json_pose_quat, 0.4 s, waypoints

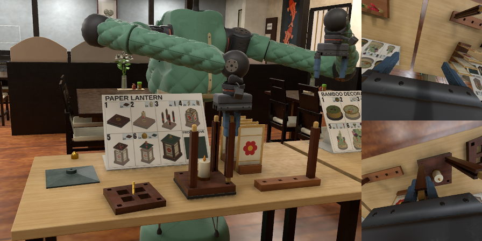R 868 -152 205, 0 0 -100, -2 -100 0, 22. L 687 346 366, 0 0 -100, 0 -100 0, 110. Base. Camera 1858 -632 473, -93 30 -21, 30 95 3
{"right": {"position": [0.868, -0.152, 0.205], "rotation": [0.001, -1.000, 0.009, 0.000], "gripper": 0.022}, "left": {"position": [0.687, 0.346, 0.366], "rotation": [0.001, 1.000, 0.000, -0.001], "gripper": 0.110}, "base": [0.000, 0.000, 0.000]}

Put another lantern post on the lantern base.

{"right": {"position": [0.867, -0.152, 0.179], "gripper": 0.000}}
